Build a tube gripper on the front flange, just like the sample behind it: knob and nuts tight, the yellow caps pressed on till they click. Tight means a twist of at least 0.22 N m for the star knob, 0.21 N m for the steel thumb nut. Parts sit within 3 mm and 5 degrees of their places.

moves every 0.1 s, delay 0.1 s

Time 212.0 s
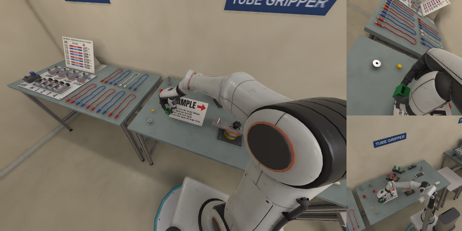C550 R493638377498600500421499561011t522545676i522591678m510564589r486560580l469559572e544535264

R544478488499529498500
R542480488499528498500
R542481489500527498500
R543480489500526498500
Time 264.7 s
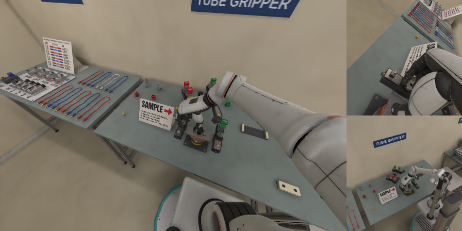C549 R520625337506600498408506539033t522528677i523602678m509562605r486557593l470555584e549532231

R499499523
R500500514
R500500504i500496500
Ri500494499
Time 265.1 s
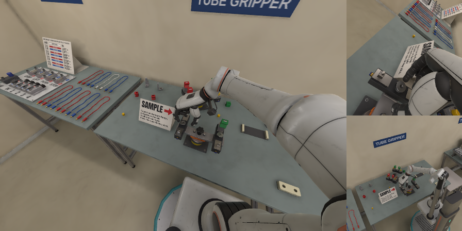C550 R518625344506600497408507538038t522528677i521611679m509562605r486557593l470555584e549532238

hold
R500499500t500503500i500497500
R497500500501500502500t500505500i500496500
R494502500501500504500i500496500
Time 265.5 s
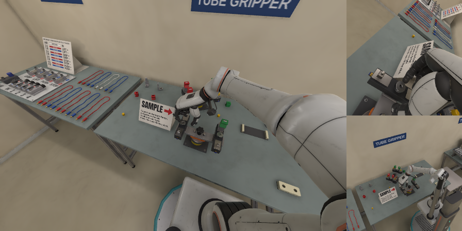C549 R518625345506600498408506538034t522528677i521606678m509562605r486557593l470555584e549532238

R493503499502500504500t500504500i500495500
R493503499502500504500t500502500i500498500
R496501499t500510498i501490498m500500497r500501498l500501498
R499501499t500501500i500498500m500500501r500500501l500501500
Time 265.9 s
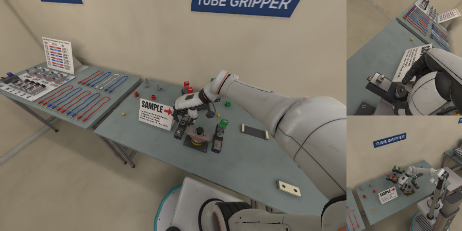C549 R515627345500600500408500538027t522533677i521601678m509562605r486557593l470555584e549532238

Rt500507499i500492499m500500498r500500498l500500499
Rt499495501i499503501m500500502r500500501l500500501
Rt500499501i500500501r500500501
R501499499t500502501i500498501
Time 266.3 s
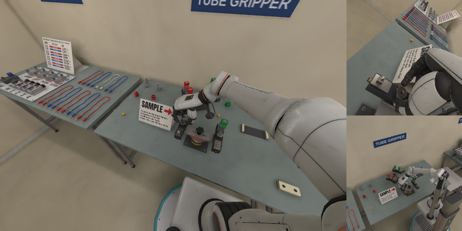C549 R514627345499600500408500538018t522539676i522595677m509562604r486557592l469556583e549532238

R501498498t500505500i500495500
Rt500506500i500494500
R500499499t500505500i500494500
Rt500499500i500494500
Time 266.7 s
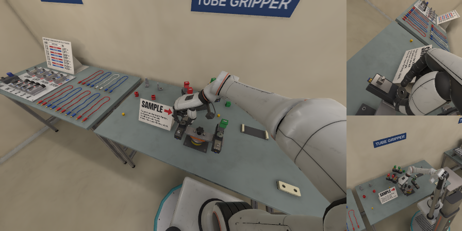C549 R514627344499600500408499538015t521541677i522593678m509562605r486557594l469556584e549532238

Rt500499500i500493500
Rt500503499i500498499
Rt501515496i501489496m500500498r500500498l501500499
Rt502526493i503479493m500499495r500500496l501501496
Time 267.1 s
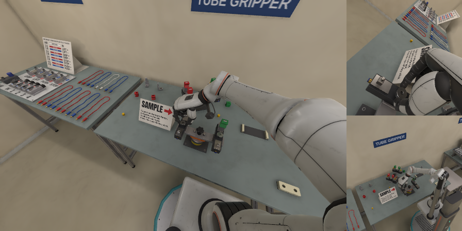C549 R514627344499600500408500538013t521541677i522588678m509562606r486557594l469556584e549532238

Rt503532489i505472489m500499495r500500496
Rt503531490i505472489m500500495r500500496l501501496
Rm500500495r500500496l501501497
Ri505472489m500500496r500501496l500501497
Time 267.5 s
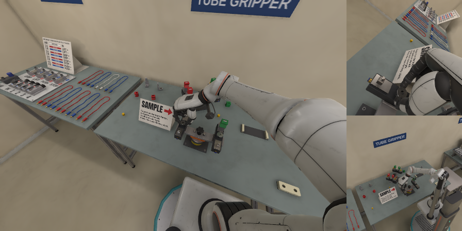C549 R514627344499600500408499539010t521543677i522587678m509562599r486557588l470557579e549532238

Rm500500496r500501496l500501497
R501499499500502500500m500500496r500501496l500501497
R501499500500515500500m500500496r500501496l500501497
R501499500501528500500m500500496r500501496l500501497
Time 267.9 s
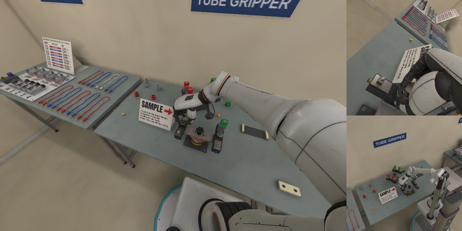C549 R514627344499600500408500540010t521543677i523587678m509562595r486558584l470558576e549532237

R501499499501530500500
R501499500501527500500m500501497r499502498
R501499500501525500500
R501499500501523499500
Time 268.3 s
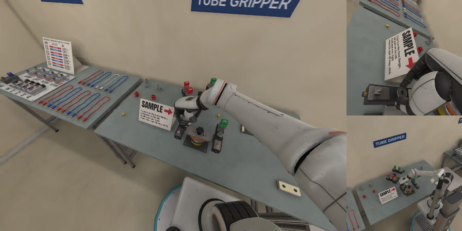C549 R514627344499600500436500577010t520543676i523587678m510563590r486560580l469560573e550533226

R501499500501520499500t506531489m500501500r500501499l500500499
R501499500501519500500
R501499500501519500500
R500499500501519499500
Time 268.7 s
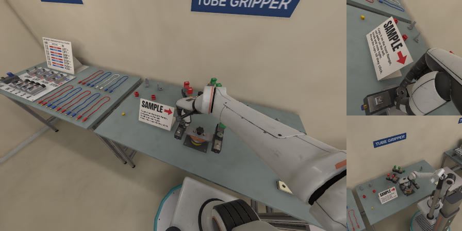C549 R514627344499600500464499593010t521543676i523587678m510563589r486561579l469560572e553535219

R500500500500519499500
R501500500500519499500
R500500500500521499500
R500500500500522500500
